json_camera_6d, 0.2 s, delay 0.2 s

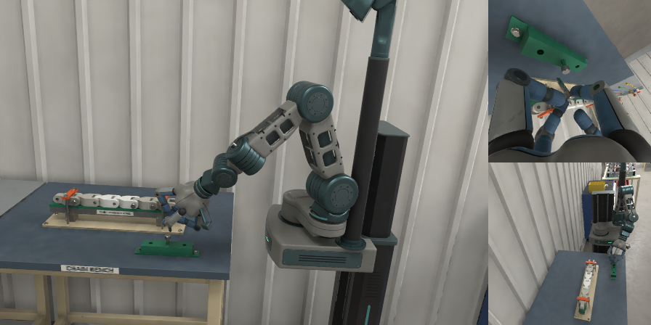R -222 163 1210, -66 55 51, -72 -67 -21, 26, tips 0 -22 128, 15 0 157, 0 23 128, -15 0 156. Base. Camera 636, 6 -95 -29
{"arm": {"position": [-0.222, 0.163, 1.210], "rotation": [-0.228, 0.506, -0.832, -0.715, -0.667, -0.210], "gripper": 0.026, "thumb": [0.000, -0.022, 0.128], "index": [0.015, 0.000, 0.157], "middle": [0.000, 0.023, 0.128], "ring": [-0.015, 0.000, 0.156]}, "base": [0.000, 0.000, 0.000]}

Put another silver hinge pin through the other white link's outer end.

{"arm": {"position": [-0.303, 0.156, 1.230], "rotation": [0.086, 0.795, -0.601, -0.818, -0.288, -0.498], "gripper": 0.026, "thumb": [0.000, -0.023, 0.127], "index": [0.003, 0.000, 0.150], "middle": [0.000, 0.023, 0.127], "ring": [-0.003, 0.000, 0.150]}, "base": [0.000, 0.000, 0.000]}
